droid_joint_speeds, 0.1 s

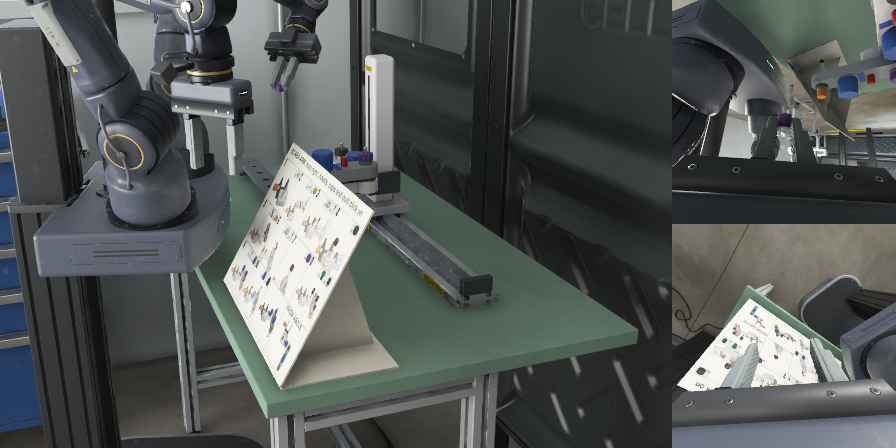R joints 16 -23 -14 118 -23 75 97, 208 -401 333, 0 0 -100, -84 54 0, 60. L joints 16 5 -2 113 18 88 48, 284 200 334, -30 -69 -66, 92 -39 -1, 15. Torso joints 581. Base. Camera 346 -1575 664, 3 94 -34, 100 -3 -2

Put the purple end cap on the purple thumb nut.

[0.00, 0.00, 0.00, 0.00, 0.00, 0.00, 0.00, 0.46, -0.45, 0.65, 0.37, -0.61, -0.04, 0.13, 0.24, 0.94, 0.000, 0.000, 0.000, 0.00]
